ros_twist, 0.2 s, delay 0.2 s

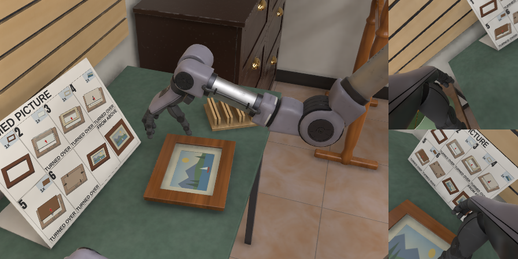R 600 -180 976, -16 -3 -99, 97 16 -16, 91, tips 14 -6 124, 25 100 125, 5 100 125, -15 99 122, -38 95 107. L 593 425 989, 0 0 -100, -100 0 0, 96, tips 15 12 123, 26 -105 124, 5 -106 125, -16 -106 122, -40 -102 103. Camera 247 604 1667, 26 -74 -62, -94 -33 -1

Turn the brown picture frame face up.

right_twist: {linear: {x: -0.036, y: -0.170, z: 0.068}, angular: {x: 0.04, y: -0.25, z: -0.24}}
right_gripper: {position: 0.096}
right_thumb: {thumb_x: -0.004, thumb_y: -0.011, thumb_z: 0.000}
right_index: {index_x: 0.001, index_y: 0.016, index_z: -0.005}
right_middle: {middle_x: 0.000, middle_y: 0.016, middle_z: 0.000}
right_ring: {ring_x: -0.006, ring_y: 0.012, ring_z: 0.000}
right_little: {little_x: -0.002, little_y: 0.008, little_z: -0.004}
left_twist: {linear: {x: 0.000, y: 0.000, z: 0.000}, angular: {x: 0.00, y: 0.00, z: 0.00}}
left_gripper: {position: 0.096}
left_thumb: {thumb_x: 0.000, thumb_y: 0.000, thumb_z: 0.000}
left_index: {index_x: 0.000, index_y: 0.000, index_z: 0.000}
left_middle: {middle_x: 0.000, middle_y: 0.000, middle_z: 0.000}
left_ring: {ring_x: 0.000, ring_y: 0.000, ring_z: 0.000}
left_little: {little_x: 0.000, little_y: 0.000, little_z: 0.000}
